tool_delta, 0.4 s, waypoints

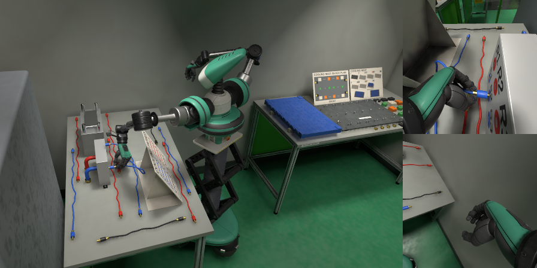R -11 889 2010, 0 100 0, -76 0 65, 28, tips 15 25 124, 21 68 125, 4 68 126, -12 69 122, -28 71 109. L -408 1184 1353, -42 87 -26, -73 -15 67, 8, tips 15 -31 124, 24 -54 126, 7 -53 126, -10 -40 66, -22 -39 60. Base. Camera 2093, 4 56 83, 100 -8 0

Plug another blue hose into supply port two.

R500500500500500500499t500500500i500499500m500501500r500500500l500500500 L500501500500500500492t501489497i498508498m498508496r500499498l501500498 B500500500
